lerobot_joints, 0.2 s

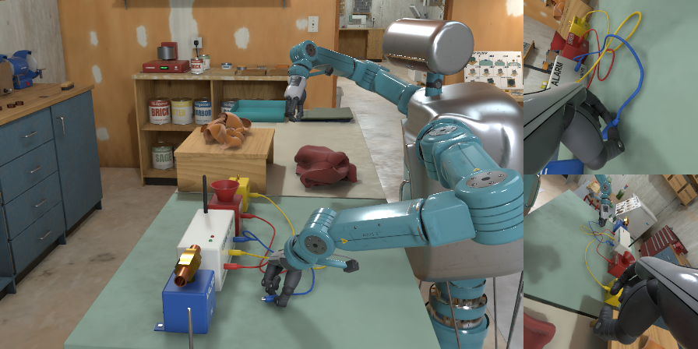R joints 121 62 -86 102 124 -76 -34, 481 -228 222, 0 0 -100, 21 98 0, 12, tips 17 27 106, 18 66 108, 6 43 74. L joints 85 101 -93 120 100 -31 -56, 431 419 -1, 29 18 -94, -53 85 0, 1, tips 18 -35 106, 18 -57 108, 7 -44 66. Torso joints 199. Camera 262 1313 570, 20 -93 -32, -98 -21 0
{"right_j1.pos": 120.8, "right_j2.pos": 61.8, "right_j3.pos": -86.1, "right_j4.pos": 102.2, "right_j5.pos": 123.9, "right_j6.pos": -76.3, "right_j7.pos": -34.3, "right_grip.pos": 13, "right_thumb_x.pos": 17.4, "right_thumb_y.pos": 27.3, "right_thumb_z.pos": 106.2, "right_index_x.pos": 17.6, "right_index_y.pos": 66.2, "right_index_z.pos": 107.9, "right_middle_x.pos": 6.4, "right_middle_y.pos": 43.3, "right_middle_z.pos": 74.2, "left_j1.pos": 85.3, "left_j2.pos": 100.6, "left_j3.pos": -92.8, "left_j4.pos": 119.5, "left_j5.pos": 99.5, "left_j6.pos": -31.2, "left_j7.pos": -55.8, "left_grip.pos": 1, "left_thumb_x.pos": 17.8, "left_thumb_y.pos": -34.6, "left_thumb_z.pos": 105.6, "left_index_x.pos": 18.5, "left_index_y.pos": -56.6, "left_index_z.pos": 107.7, "left_middle_x.pos": 6.6, "left_middle_y.pos": -43.7, "left_middle_z.pos": 65.9, "t1.pos": 199.0}

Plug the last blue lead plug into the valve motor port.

{"right_j1.pos": 120.9, "right_j2.pos": 61.8, "right_j3.pos": -86.1, "right_j4.pos": 102.2, "right_j5.pos": 123.9, "right_j6.pos": -76.3, "right_j7.pos": -34.3, "right_grip.pos": 13, "right_thumb_x.pos": 17.3, "right_thumb_y.pos": 27.1, "right_thumb_z.pos": 106.2, "right_index_x.pos": 17.7, "right_index_y.pos": 65.9, "right_index_z.pos": 107.7, "right_middle_x.pos": 6.4, "right_middle_y.pos": 43.4, "right_middle_z.pos": 73.6, "left_j1.pos": 87.2, "left_j2.pos": 101.3, "left_j3.pos": -89.5, "left_j4.pos": 118.4, "left_j5.pos": 104.6, "left_j6.pos": -37.0, "left_j7.pos": -59.5, "left_grip.pos": 0, "left_thumb_x.pos": 18.7, "left_thumb_y.pos": -42.6, "left_thumb_z.pos": 101.6, "left_index_x.pos": 20.5, "left_index_y.pos": -47.6, "left_index_z.pos": 102.6, "left_middle_x.pos": 6.6, "left_middle_y.pos": -43.7, "left_middle_z.pos": 63.8, "t1.pos": 199.1}
